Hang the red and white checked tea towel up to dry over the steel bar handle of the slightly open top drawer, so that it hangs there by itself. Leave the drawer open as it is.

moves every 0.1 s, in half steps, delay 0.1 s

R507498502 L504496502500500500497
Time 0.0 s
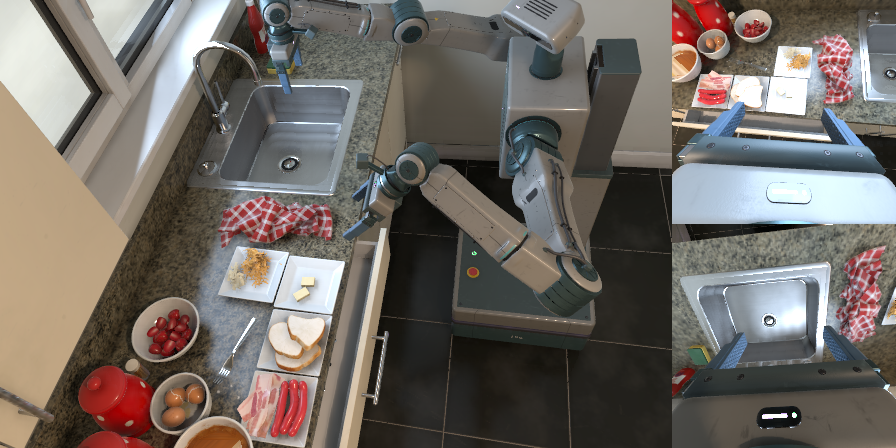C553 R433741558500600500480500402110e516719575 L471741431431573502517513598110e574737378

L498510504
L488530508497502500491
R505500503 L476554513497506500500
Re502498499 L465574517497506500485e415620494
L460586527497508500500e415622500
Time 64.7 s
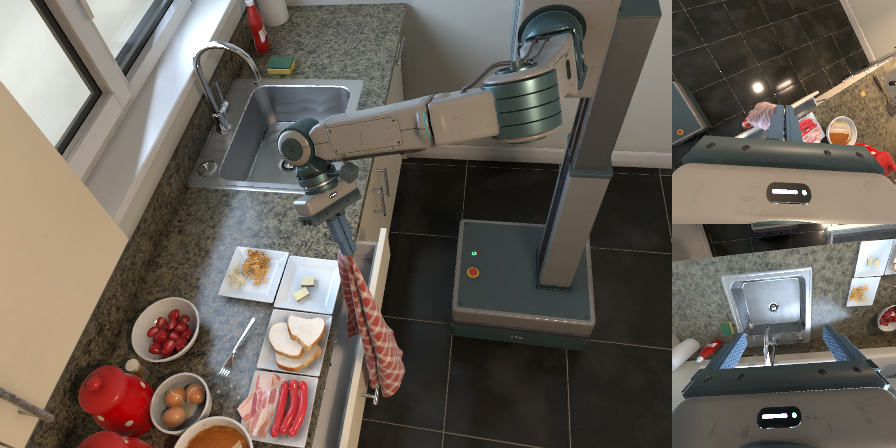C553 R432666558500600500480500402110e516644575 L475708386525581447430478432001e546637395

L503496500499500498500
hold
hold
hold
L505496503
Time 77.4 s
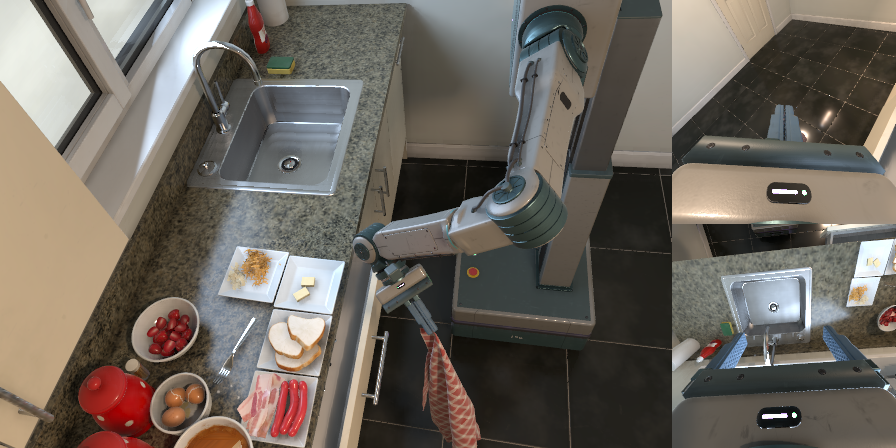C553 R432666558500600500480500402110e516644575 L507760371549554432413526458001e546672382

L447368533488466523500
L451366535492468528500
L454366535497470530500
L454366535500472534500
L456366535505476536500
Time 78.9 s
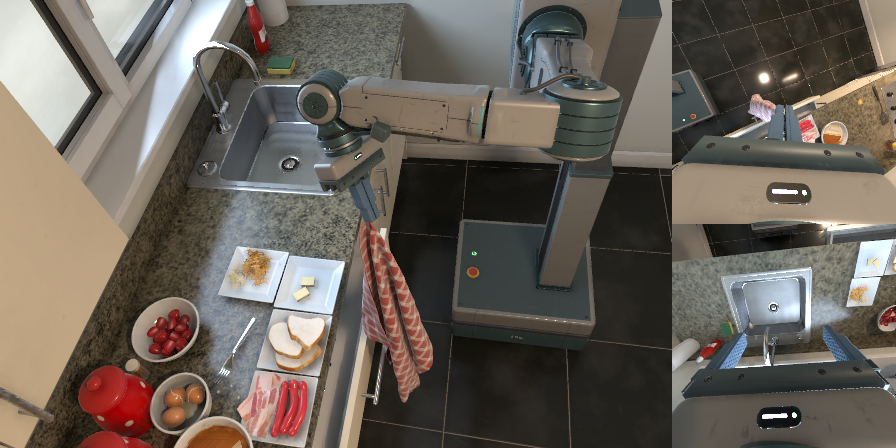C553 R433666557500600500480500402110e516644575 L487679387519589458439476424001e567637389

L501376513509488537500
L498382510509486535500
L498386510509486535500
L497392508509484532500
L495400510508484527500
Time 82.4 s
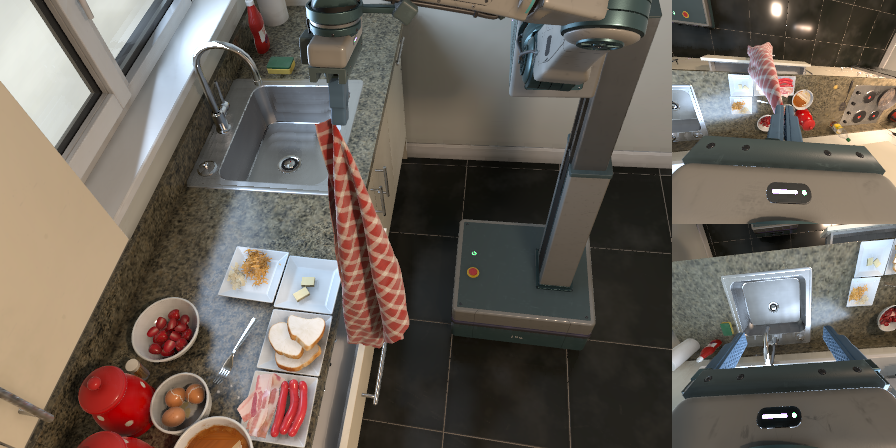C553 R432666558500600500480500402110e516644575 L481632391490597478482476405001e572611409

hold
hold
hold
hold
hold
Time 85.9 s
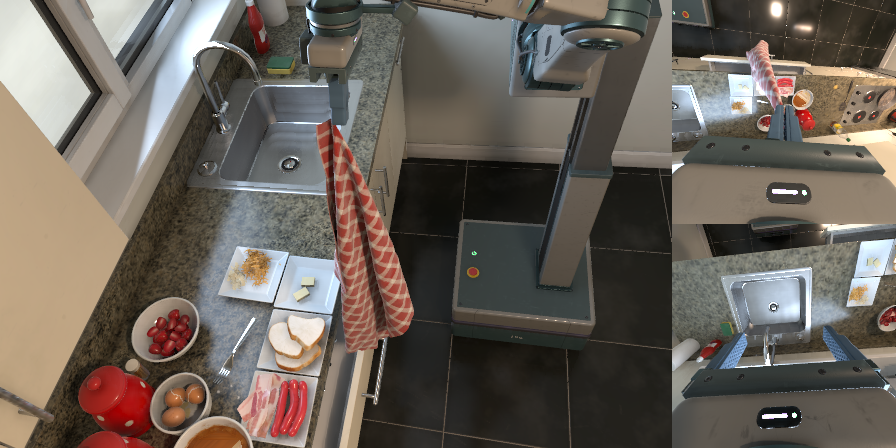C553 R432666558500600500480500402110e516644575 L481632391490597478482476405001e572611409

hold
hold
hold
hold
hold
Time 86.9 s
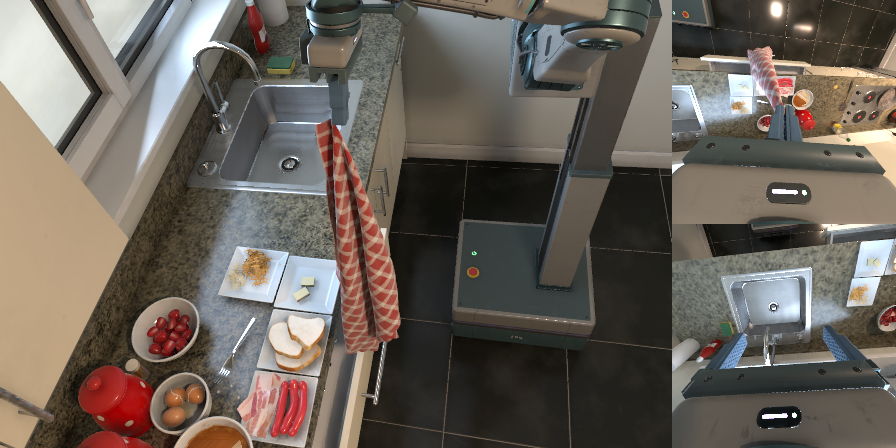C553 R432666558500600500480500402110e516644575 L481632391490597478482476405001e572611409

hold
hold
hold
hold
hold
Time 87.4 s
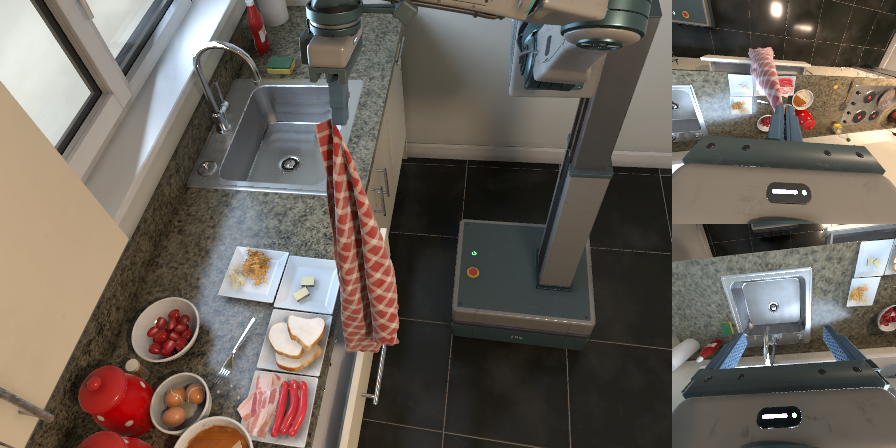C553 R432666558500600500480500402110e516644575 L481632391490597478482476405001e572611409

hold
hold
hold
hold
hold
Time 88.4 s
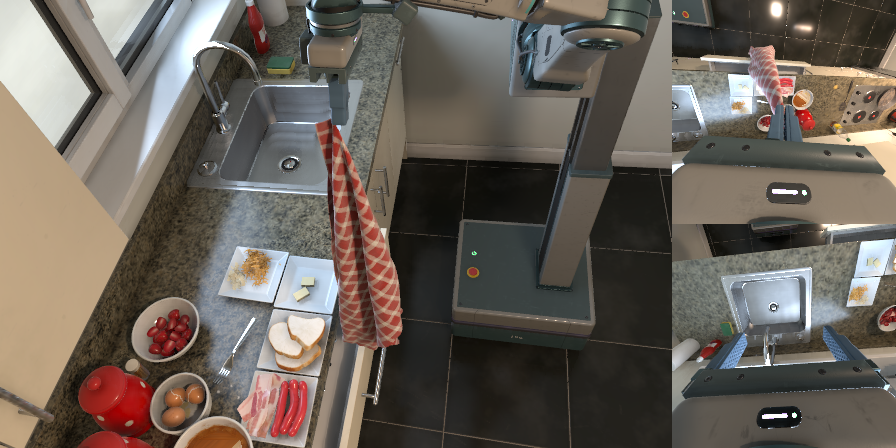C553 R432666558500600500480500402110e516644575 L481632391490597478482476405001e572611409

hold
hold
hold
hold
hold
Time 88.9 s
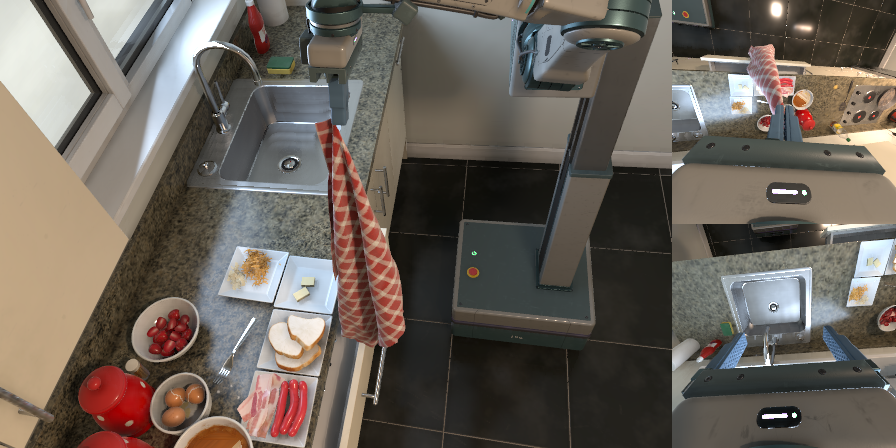C553 R432666558500600500480500402110e516644575 L481632391490597478482476405001e572611409

hold
hold
hold
hold
hold
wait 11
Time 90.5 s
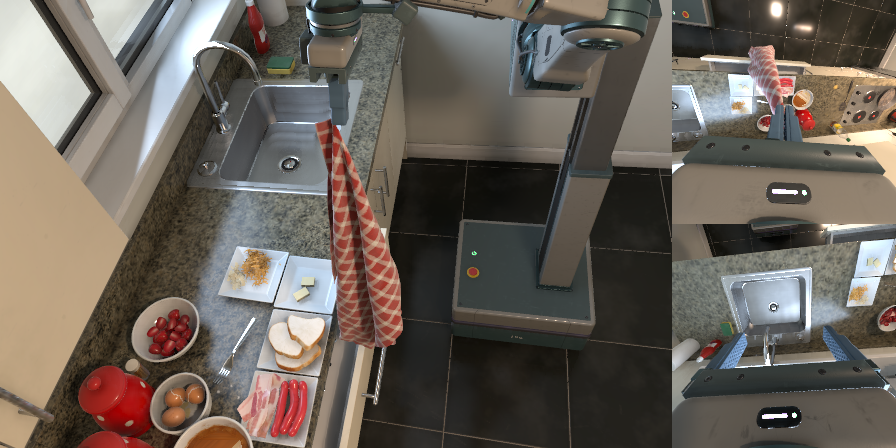C553 R432666558500600500480500402110e516644575 L481632391490597478482476405001e572611409

hold
hold
hold
hold
hold
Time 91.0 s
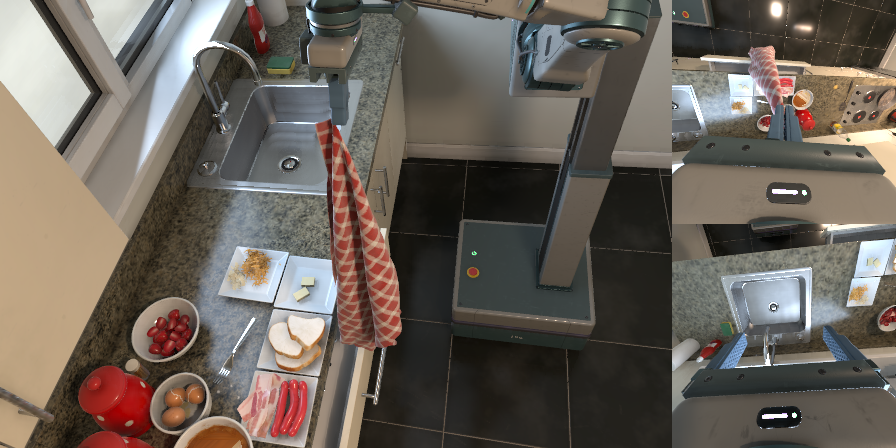C553 R432666558500600500480500402110e516644575 L481632391490597478482476405001e572611409

hold
hold
hold
hold
hold
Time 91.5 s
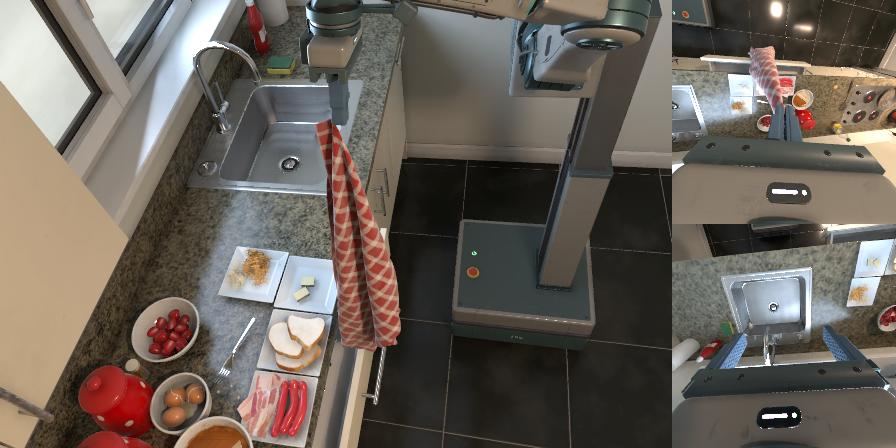C553 R432666558500600500480500402110e516644575 L481632391490597478482476405001e572611409

hold
hold
hold
hold
hold
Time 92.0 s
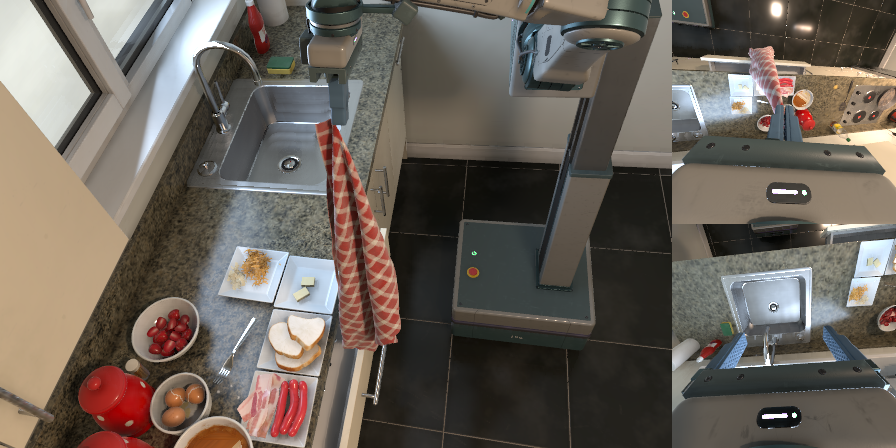C553 R432666558500600500480500402110e516644575 L481632391490597478482476405001e572611409

hold
hold
hold
hold
hold
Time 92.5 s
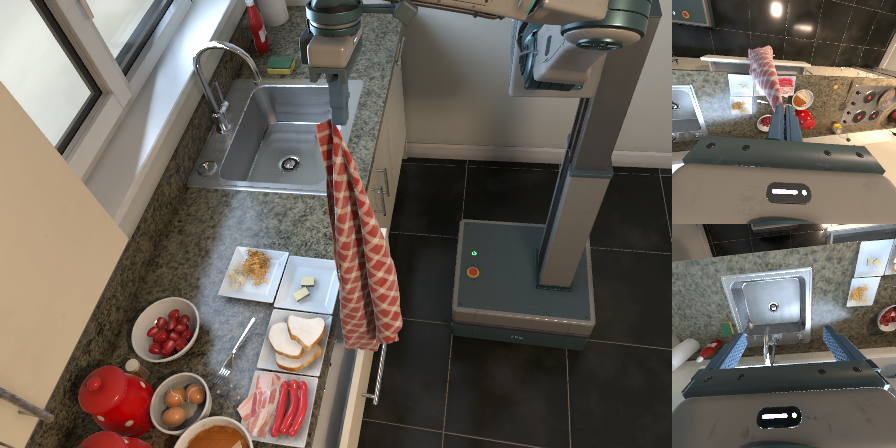C553 R432666558500600500480500402110e516644575 L481632391490597478482476405001e572611409

hold
hold
hold
hold
hold
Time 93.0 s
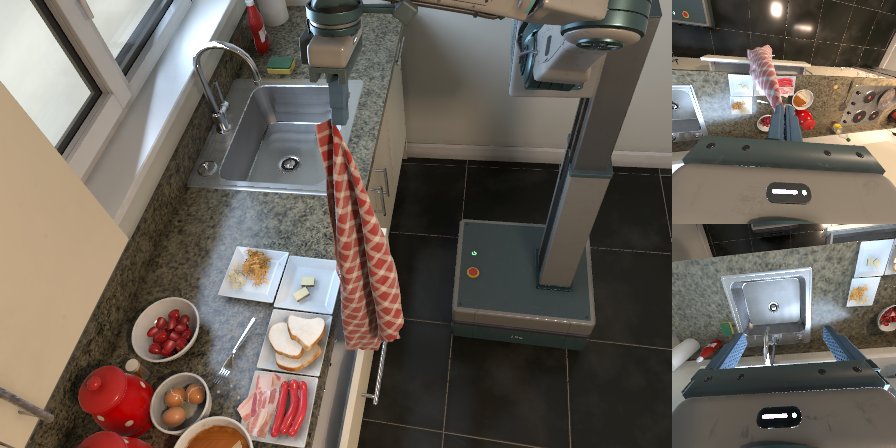C553 R432666558500600500480500402110e516644575 L481632391490597478482476405001e572611409

hold
hold
hold
hold
L504498502
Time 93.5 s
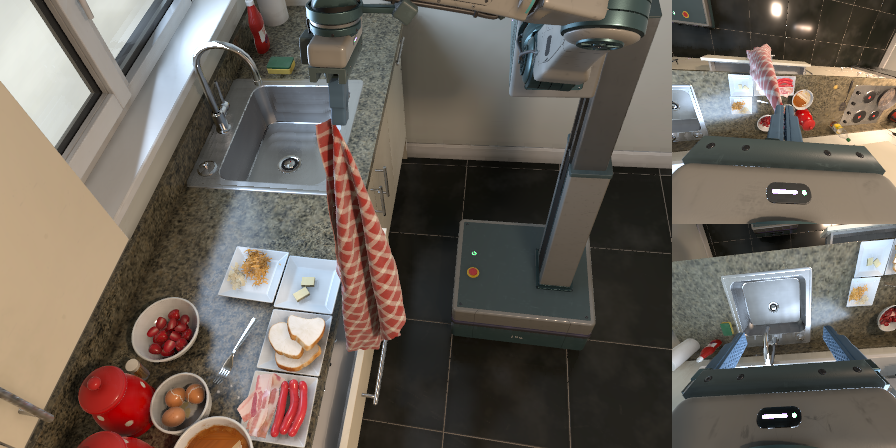C553 R432666558500600500480500402110e516644575 L481632391490597478482476405001e572611409

L501502502499502498500
L500506500
L497512500499504496500
L496514501498502494500
L493516501498502494500
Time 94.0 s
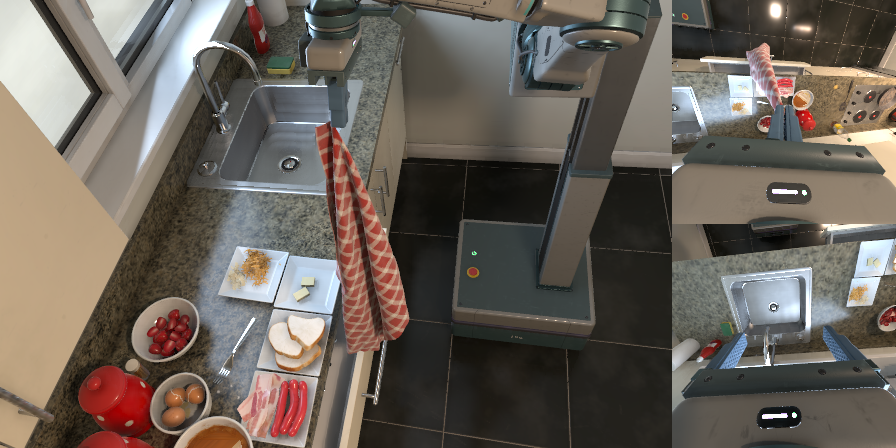C553 R433666558500600500480500402110e516644575 L481634390491597477480476405001e571612408

L491514502498502494500
L490512501
L489508502
L487504501497500500500
L486502502
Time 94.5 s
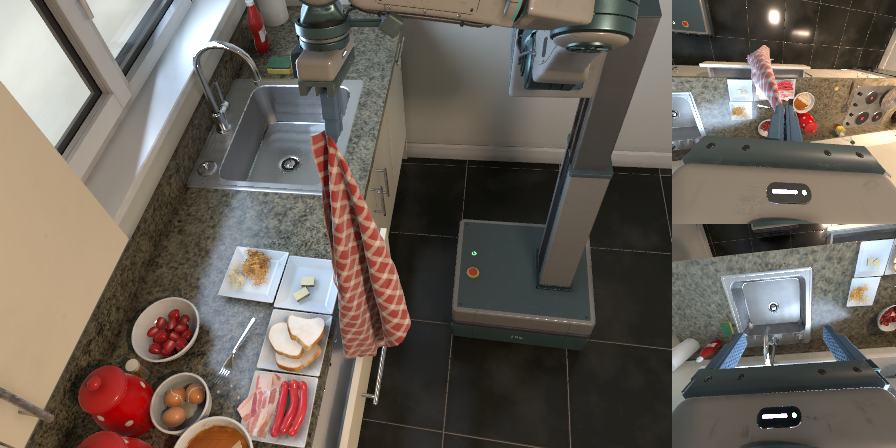C553 R432666558500600500480500402110e516644575 L478637390494597476478475406001e568612409

L486500502497500503500
L484502503
L486502502
L489500502500500503500
L494498502
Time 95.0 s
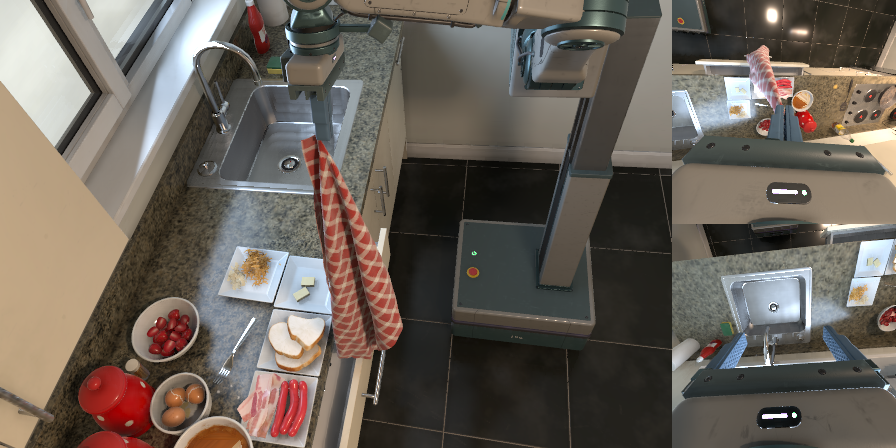C553 R432666558500600500480500402110e516644575 L475638390493597475478474406001e565611410

hold
hold
hold
hold
L503496503
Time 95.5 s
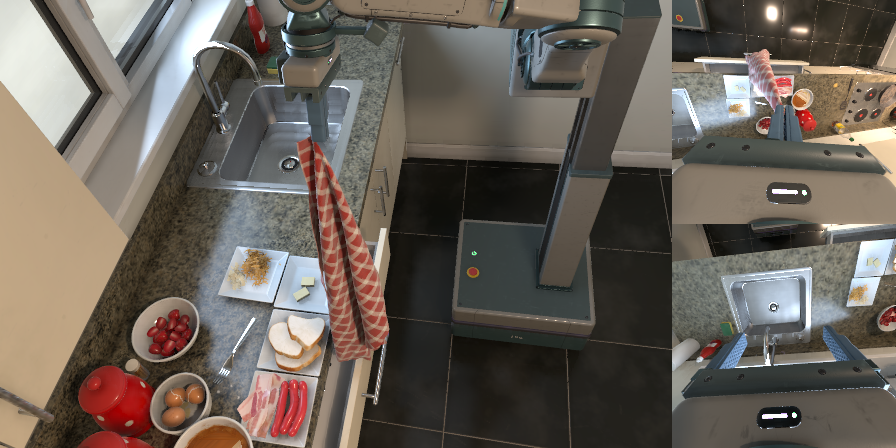C553 R432666558500600500480500402110e516644575 L473638390493597475478474406001e565611410

hold
hold
hold
hold
hold
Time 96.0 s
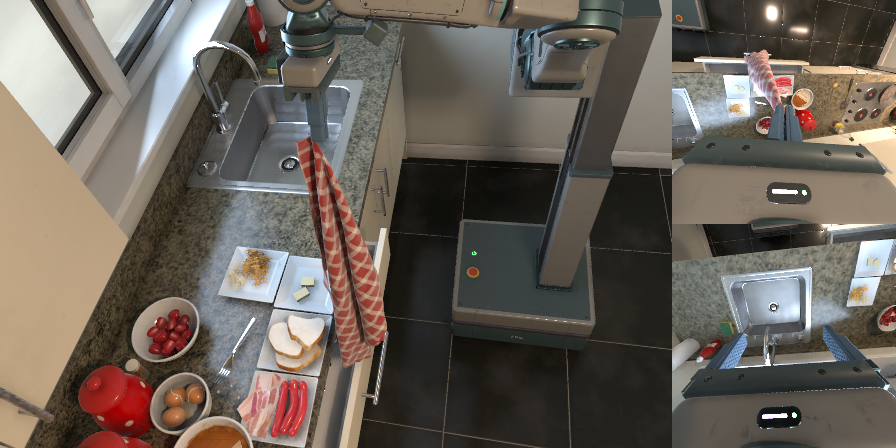C553 R432666558500600500480500402110e516644575 L473639390493597475478474406001e565611411

hold
hold
hold
hold
hold
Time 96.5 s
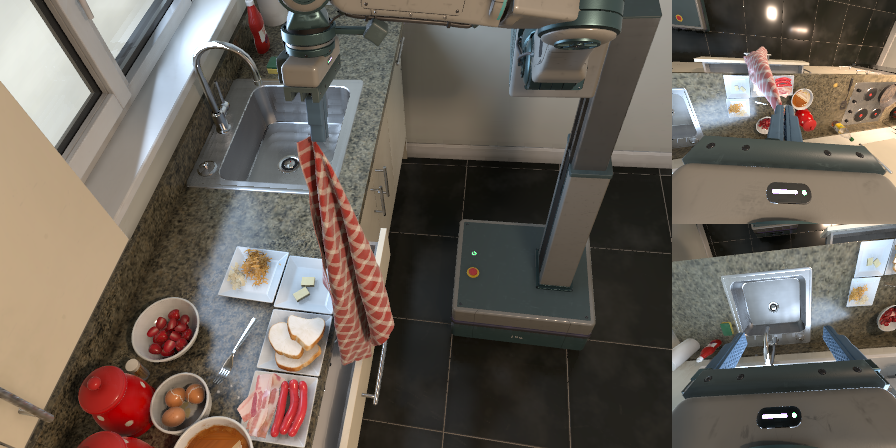C553 R432666558500600500480500402110e516644575 L473638390492597475478474406001e565611410

hold
hold
hold
hold
hold
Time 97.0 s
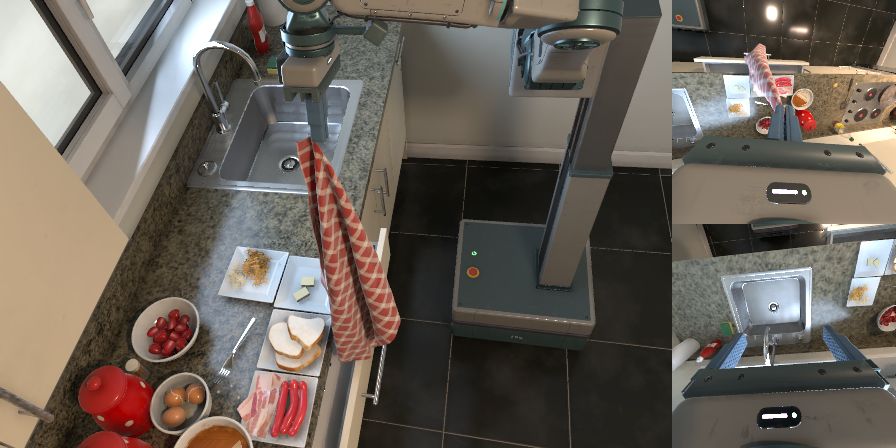C553 R432666558500600500480500402110e516644575 L473639390493597475478474406001e565611411

hold
hold
hold
hold
hold
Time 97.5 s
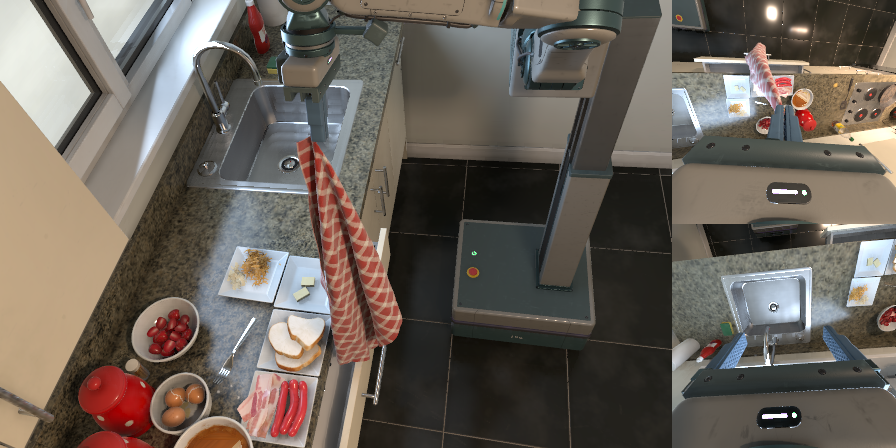C553 R432666558500600500480500402110e516644575 L473639390493597475478474406001e565611411

hold
hold
hold
hold
hold
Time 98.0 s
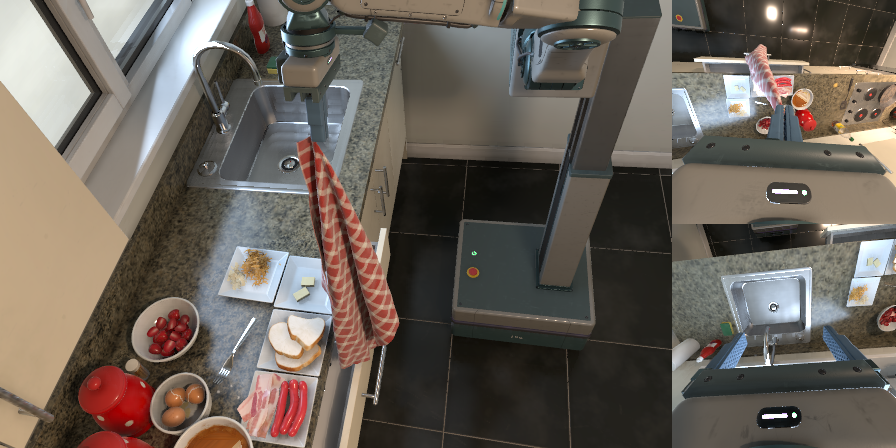C553 R432666558500600500480500402110e516644575 L473639390493597475478474406001e565611411

hold
hold
hold
hold
hold
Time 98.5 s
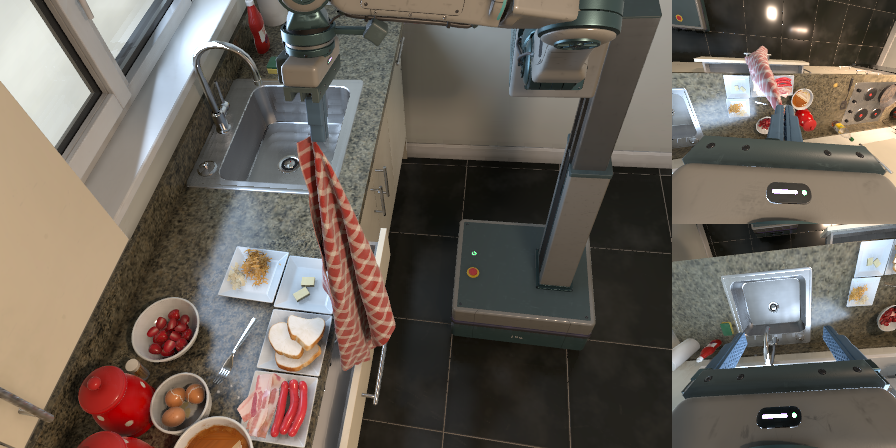C553 R432666558500600500480500402110e516644575 L473639390493597475478474406001e565611411

hold
hold
hold
hold
hold
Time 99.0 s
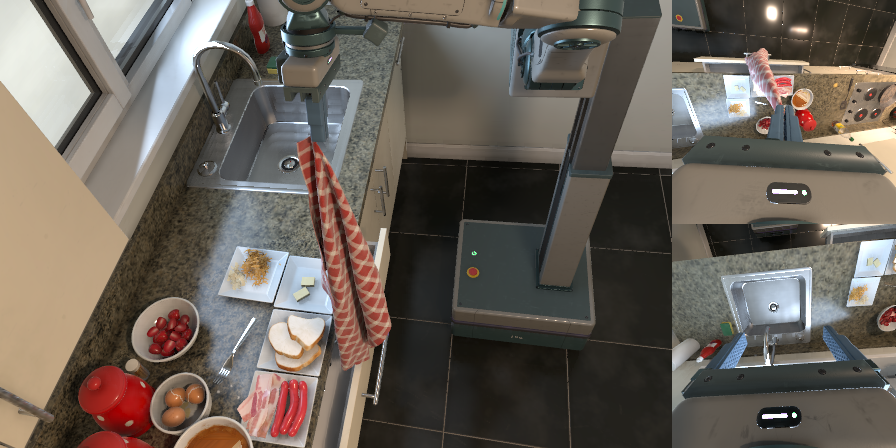C553 R432666558500600500480500402110e516644575 L473638390493597475478474406001e565611411

hold
hold
hold
L505502503
L505508503499500498500
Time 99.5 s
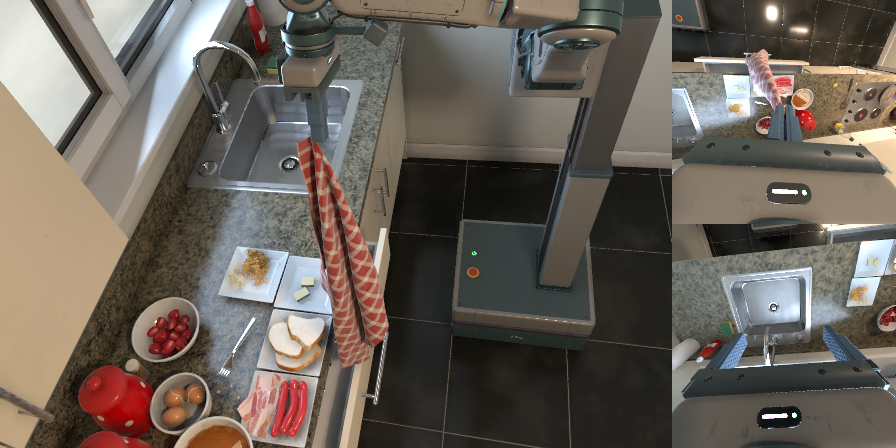C553 R432666558500600500480500402110e516644575 L473639390493597475478474406001e565611410

L507518502499502496500
L507528502499504493500
L508536501499506490500
L508540501498506489500
L513540502499506487500
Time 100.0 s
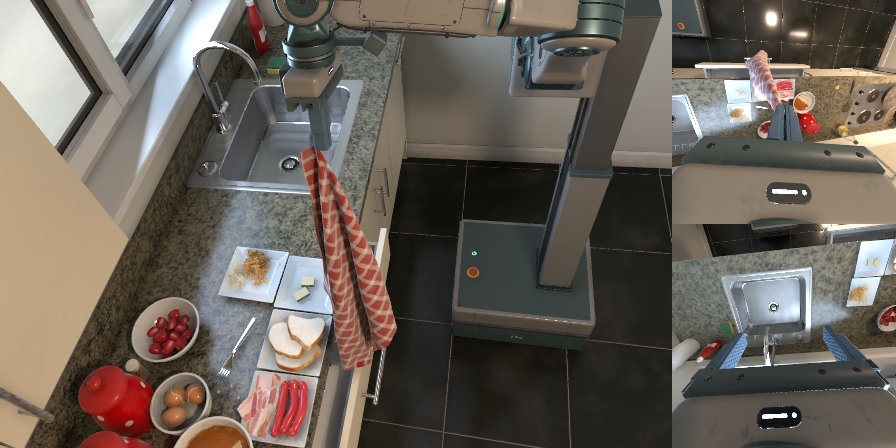C553 R432666558500600500480500402110e516644575 L474644390496597475475474407001e564613409

L517536504498506489500
L522532507498506486500
L526530509498508486500
L529528509498508486500
L529526509497508487500
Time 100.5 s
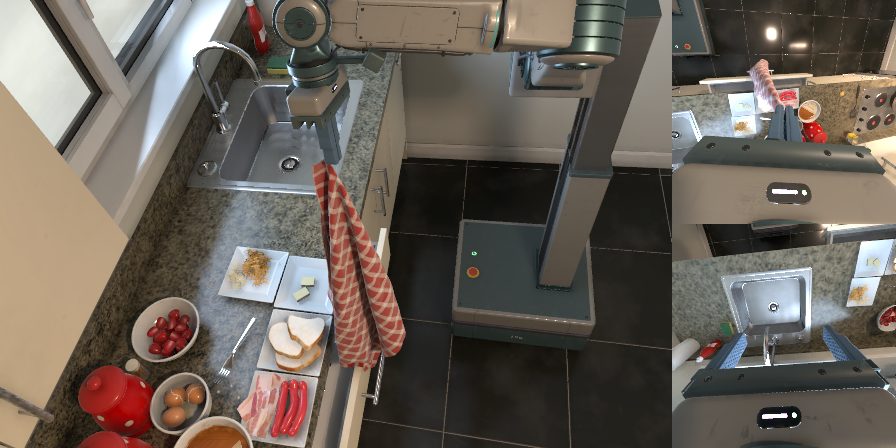C553 R432666558500600500480500402110e516644575 L477652390505596473468476408001e564617405

L528526510497508487500
L525526510497508487500
L520526511497508487500
L519526513498508489500
L516526512496508490500
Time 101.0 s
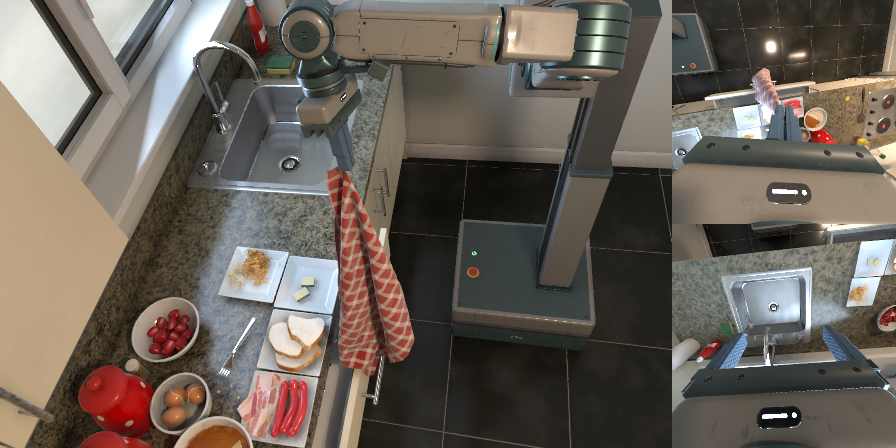C553 R432666558500600500480500402110e516644575 L481658392511595471461477411001e565619403

L511528512498510491500
L505528509498508494500
L498528507497508497500
L494526505499508498500
L491524505497508500500
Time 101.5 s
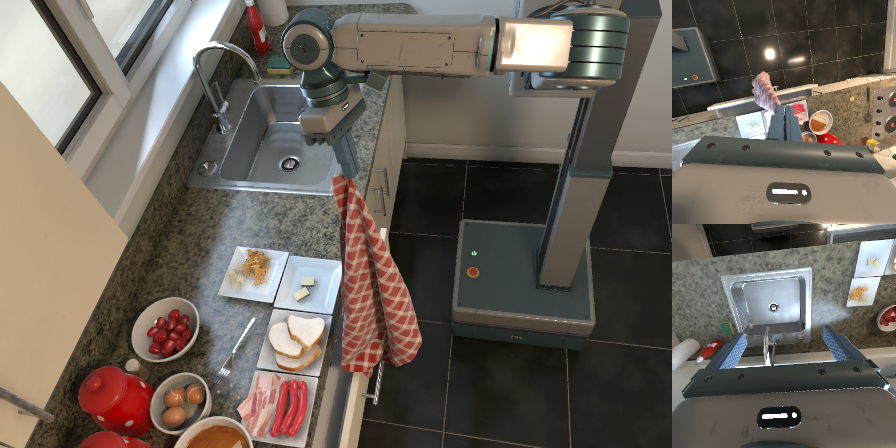C553 R432666558500600500480500402110e516644575 L481664393514594468455477414001e564621401

L494520505497508500500
L495514504
L498506504498504501500
L503500503
hold
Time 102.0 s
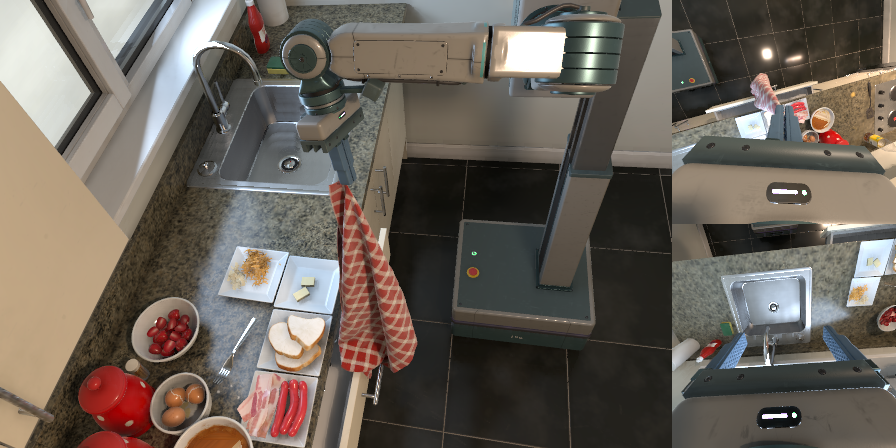C553 R432666558500600500480500402110e516644575 L480668393512593466451476416001e563622400

hold
hold
hold
hold
hold
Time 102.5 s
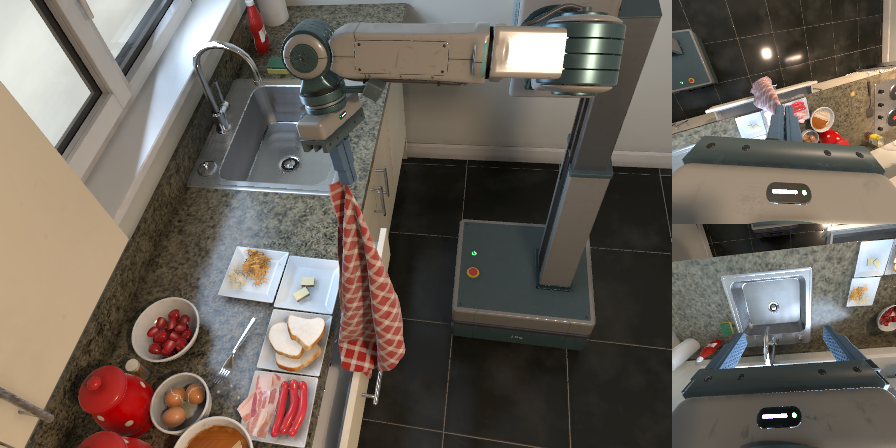C553 R432666558500600500480500402110e516644575 L480668393512593466451476416001e563622400

hold
hold
hold
hold
hold
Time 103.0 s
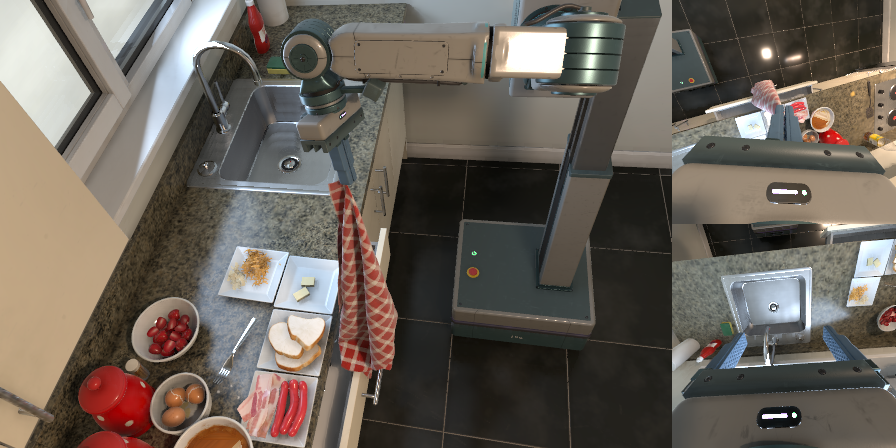C553 R432666558500600500480500402110e516644575 L480668393512593466451476416001e563622400

hold
hold
hold
hold
hold
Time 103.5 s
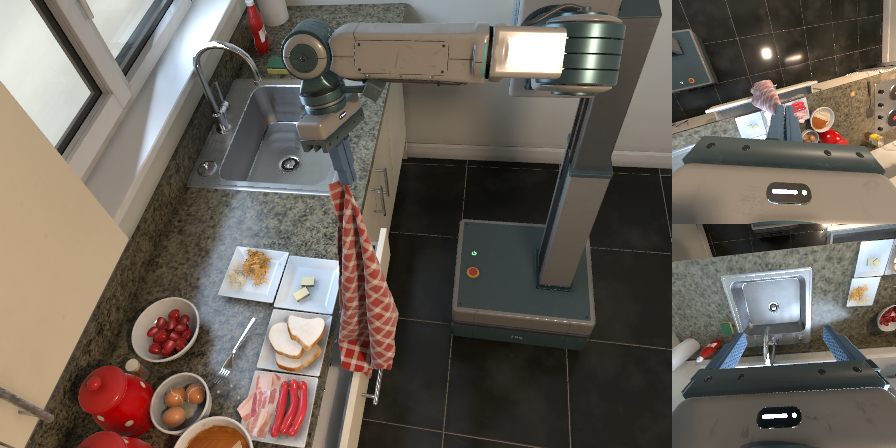C553 R432666558500600500480500402110e516644575 L480668393512593466451476416001e563622400

hold
hold
hold
hold
hold
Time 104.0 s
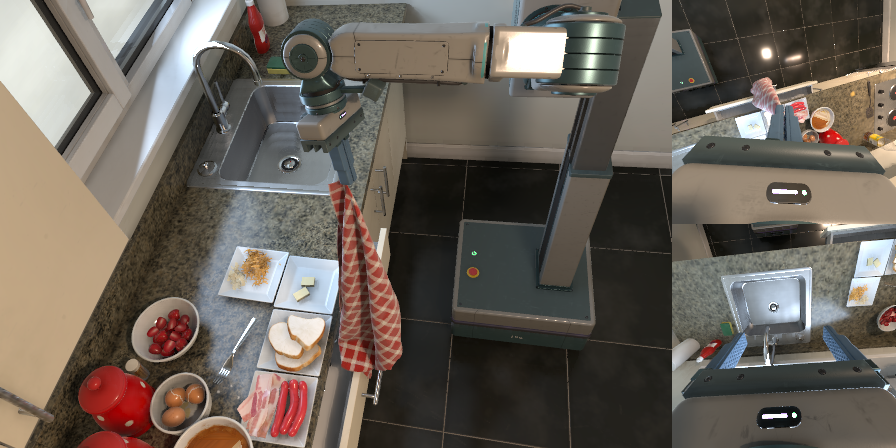C553 R432666558500600500480500402110e516644575 L480668393512593466451476416001e563622400

hold
hold
hold
hold
hold
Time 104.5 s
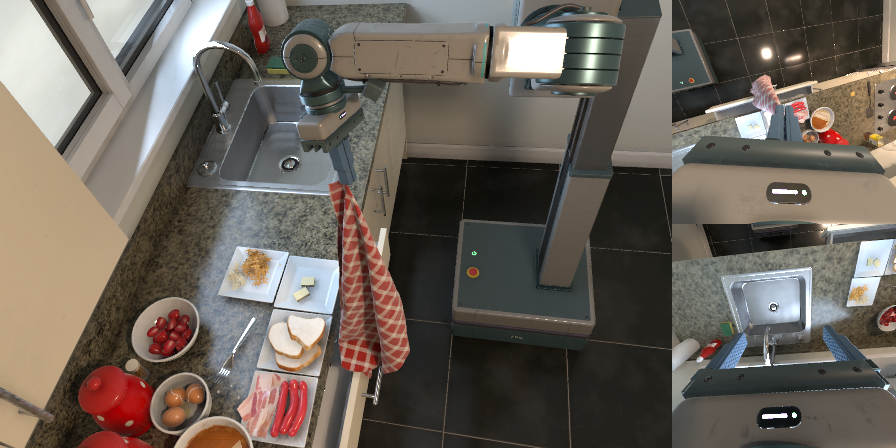C553 R432666558500600500480500402110e516644575 L480668393512593466451476416001e563622400

hold
hold
hold
hold
hold
